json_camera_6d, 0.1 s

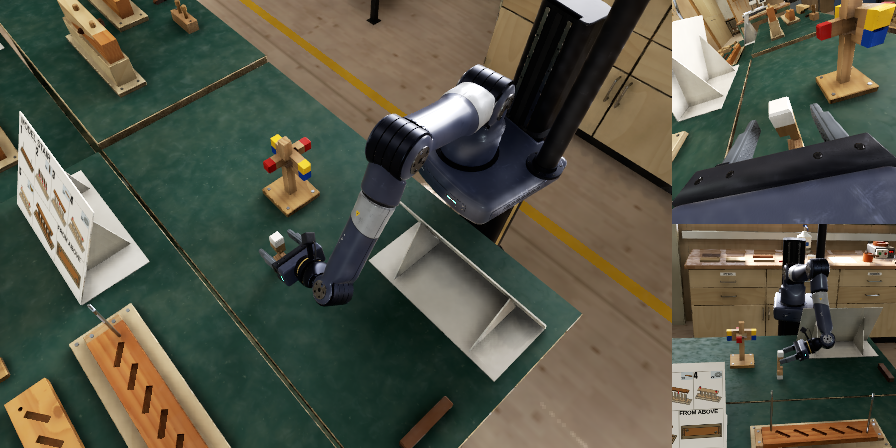R -141 50 1181, -60 -39 69, 76 -54 36, 74. Base. Camera 1902, 0 -56 -83
{"arm": {"position": [-0.141, 0.050, 1.181], "rotation": [-0.233, -0.744, -0.626, 0.762, -0.540, 0.358], "gripper": 0.074}, "base": [0.000, 0.000, 0.000]}

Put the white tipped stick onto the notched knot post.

{"arm": {"position": [-0.141, 0.049, 1.181], "rotation": [-0.253, -0.764, -0.593, 0.773, -0.528, 0.352], "gripper": 0.074}, "base": [0.000, 0.000, 0.000]}
